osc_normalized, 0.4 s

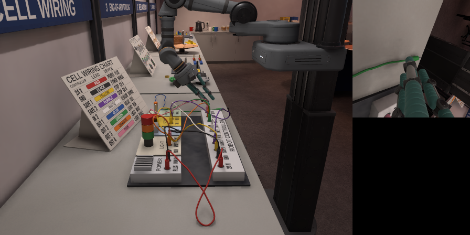R 338 -91 54, -64 0 -77, -38 -87 32, 28. Base. Camera 458 1173 475, 3 -93 -37, -100 -2 -2

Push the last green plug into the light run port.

[-0.136, -0.003, -0.084, -0.006, 0.216, 0.045, 0.56, 0.000, 0.000, 0.000]
